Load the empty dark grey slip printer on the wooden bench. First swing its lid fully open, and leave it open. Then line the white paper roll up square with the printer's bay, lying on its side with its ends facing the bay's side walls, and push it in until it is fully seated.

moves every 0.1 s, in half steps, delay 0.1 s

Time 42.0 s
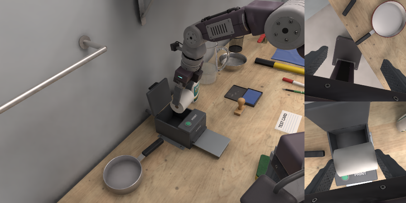C540 R512641423481597515561500579080e568556370 L533583275500600500490500600110e590527248

R481518503503504503500
R484524503
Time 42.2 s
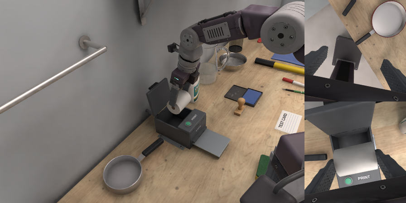C540 R509643424480597516563500578080e567559370 L533583275500600500490500600110e590527248

R487526503503502503500
R489524502
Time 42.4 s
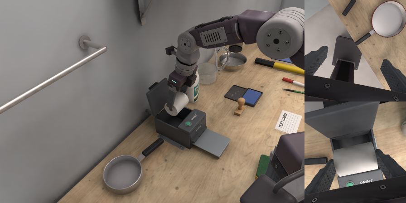C540 R507646424480597516563500578080e566562371 L533583275500600500490500600110e590527248

R493520501
R496514501
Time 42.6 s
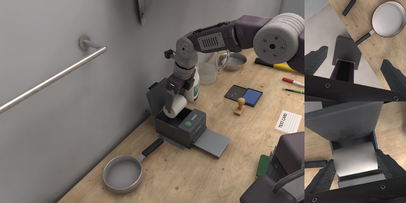C540 R505650425479596517564500577080e565565371 L533583275500600500490500600110e590527248

R497506500
hold
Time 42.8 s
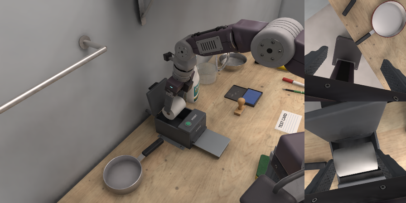C540 R505651425479596517564500577080e564567372 L533583275500600500490500600110e590527248

hold
hold
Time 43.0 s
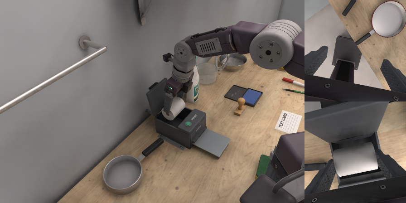C540 R505651425479596517564500577080e564567372 L533583275500600500490500600110e590527248

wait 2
R503500497
R503506497
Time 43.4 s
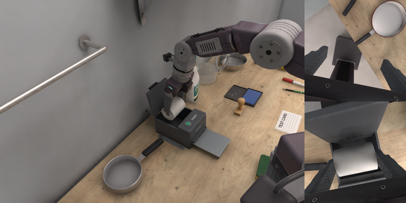C540 R505651425479596517564500577080e564567372 L533583275500600500490500600110e590527248

R504508499
R503506500
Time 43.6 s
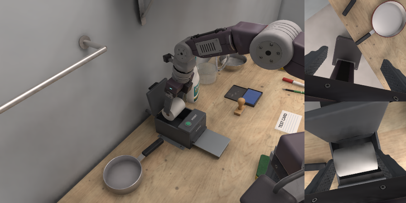C540 R505653425479596517564500577080e564568372 L533583275500600500490500600110e590527248

R501506499
R503508497
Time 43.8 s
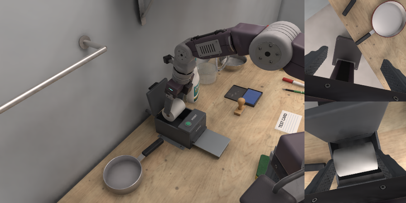C540 R505653425479596517564500577080e564569372 L533583275500600500490500600110e590527248

R503508497
R503508497
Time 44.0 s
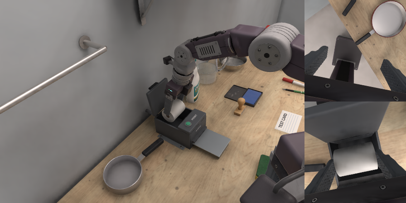C540 R505655425479596517564500577080e564569372 L533583275500600500490500600110e590527248

R503508497
R503508497
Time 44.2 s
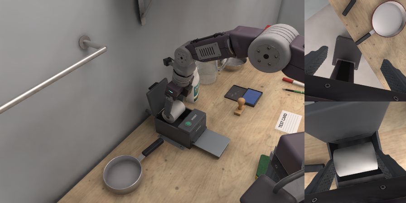C540 R505656425479596517564500577080e564570372 L533583275500600500490500600110e590527248

R503508497
R503508497
